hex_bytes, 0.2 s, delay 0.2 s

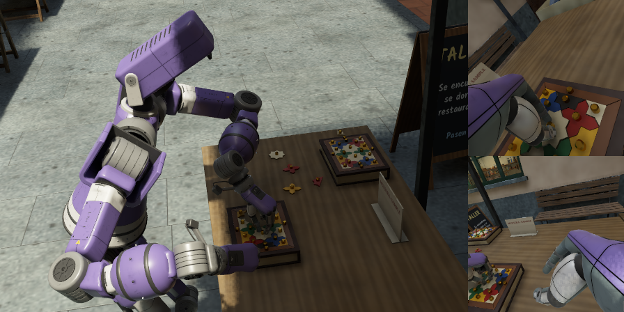R -58 923 1070, -2 70 71, 100 0 2, 15, tips 15 26 124, 15 68 125, 6 44 74, -10 40 66. L -6 1067 1348, 0 100 1, -88 0 48, 1, tips 15 -35 124, 16 -57 126, 7 -45 63, -10 -43 56. Base. Camera 1135, -4 51 86, 100 9 0

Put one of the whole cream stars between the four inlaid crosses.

800800800800800800D9A80080080080080080080080080080080080080080080A800800800FFF800800800800800800800800800800800800800800800
